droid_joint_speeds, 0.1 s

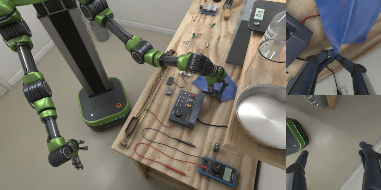R joints -6 62 16 15 -115 23, 686 -133 717, 0 0 -100, 97 -26 0, 126, tips 0 -75 146, 12 74 147, -12 74 147. L joints 29 59 56 -36 -73 -119, 735 662 948, 30 20 -93, 3 98 22, 0, tips 0 11 146, 12 -4 147, -12 -4 147. Torso joints 453. Camera 1125 213 1741, -55 10 -83, 33 94 -11

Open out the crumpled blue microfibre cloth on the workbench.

[0.00, -0.02, 0.05, 0.00, -0.02, 0.01, 0.00, 0.000, 0.000, 0.000, 0.000, 0.000, 0.000, 0.000, 0.000, 0.000, -0.02, 0.17, -0.78, -0.38, 0.74, 0.90, 1.00, 0.000, 0.000, 0.000, 0.000, 0.000, 0.000, 0.000, 0.000, 0.000, -0.001]
